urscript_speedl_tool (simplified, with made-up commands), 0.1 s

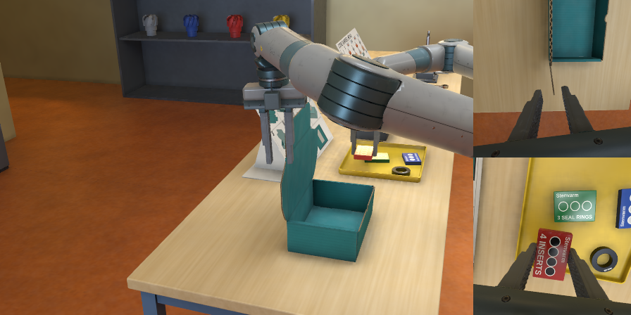R 373 665 1618, 0 100 0, 95 0 -32, 55. L 72 465 1117, 5 100 -2, 97 -5 -22, 35. Base. Camera 1511, -2 38 92, 100 5 0

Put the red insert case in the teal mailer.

right: speedl(in_tool([0.000, 0.000, 0.000, 0.00, 0.00, 0.00]), a=5)
right: rq_move(162)
left: speedl(in_tool([0.000, 0.000, 0.000, 0.00, 0.00, 0.00]), a=5)
left: rq_move(186)
set_base([0.000, 0.000, 0.00])
